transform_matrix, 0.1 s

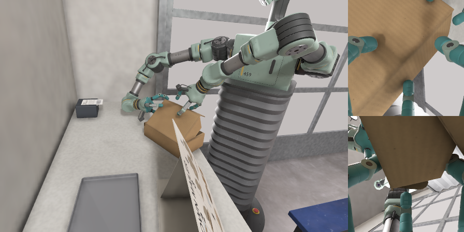R 283 -382 146, -16 96 22, -95 -9 -30, 65, tips 0 -40 147, 36 21 147, -34 20 147. L 305 -258 186, -15 -60 -79, -16 -77 61, 82, tips 0 49 146, 42 -25 146, -44 -20 147. Base. Camera 1044 154 549, -76 -47 -44, -56 83 8
right matrix: 0.271 -0.949 -0.160 0.283 0.255 -0.090 0.963 -0.382 -0.928 -0.302 0.217 0.146; gripper: 0.065; thumb: 0.000 -0.040 0.147; index: 0.036 0.021 0.147; middle: -0.034 0.020 0.147
left matrix: 0.976 -0.162 -0.149 0.305 -0.219 -0.772 -0.597 -0.258 -0.018 0.615 -0.788 0.186; gripper: 0.082; thumb: 0.000 0.049 0.146; index: 0.042 -0.025 0.146; middle: -0.044 -0.020 0.147
base: 0.000 0.000 0.000

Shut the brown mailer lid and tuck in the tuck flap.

right matrix: 0.270 -0.950 -0.160 0.284 0.253 -0.091 0.963 -0.383 -0.929 -0.300 0.216 0.146; gripper: 0.061; index: 0.029 0.019 0.146; middle: -0.035 0.020 0.147
left matrix: 0.975 -0.162 -0.149 0.305 -0.219 -0.772 -0.596 -0.258 -0.019 0.614 -0.789 0.185; thumb: 0.000 0.050 0.147; index: 0.042 -0.024 0.146; middle: -0.038 -0.032 0.146
